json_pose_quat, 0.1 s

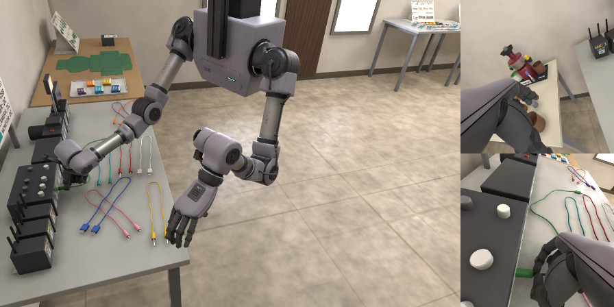R 595 -305 31, 40 2 -92, -69 -65 -31, 0, tips 14 38 107, 21 51 109, 5 44 63, -12 42 56, -28 39 52. L 522 322 262, 0 0 -100, -100 0 0, 96, tips 15 12 123, 26 -106 124, 5 -106 125, -16 -106 122, -40 -102 103. Base. Camera 899 760 897, -63 -53 -57, -67 74 6
{"right": {"position": [0.595, -0.305, 0.031], "rotation": [0.094, -0.890, 0.409, -0.179], "gripper": 0.000, "thumb": [0.014, 0.038, 0.107], "index": [0.021, 0.051, 0.109], "middle": [0.005, 0.044, 0.063], "ring": [-0.012, 0.042, 0.056], "little": [-0.028, 0.039, 0.052]}, "left": {"position": [0.522, 0.322, 0.262], "rotation": [0.000, 0.707, -0.707, 0.000], "gripper": 0.096, "thumb": [0.015, 0.012, 0.123], "index": [0.026, -0.106, 0.124], "middle": [0.005, -0.106, 0.125], "ring": [-0.016, -0.106, 0.122], "little": [-0.040, -0.102, 0.103]}, "base": [0.000, 0.000, 0.000]}

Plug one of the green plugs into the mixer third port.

{"right": {"position": [0.595, -0.305, 0.032], "rotation": [0.093, -0.890, 0.408, -0.179], "thumb": [0.017, 0.048, 0.102], "index": [0.021, 0.042, 0.101], "middle": [0.005, 0.045, 0.065], "ring": [-0.012, 0.042, 0.058], "little": [-0.027, 0.039, 0.053]}, "left": {"position": [0.522, 0.321, 0.262], "index": [0.026, -0.105, 0.124]}}
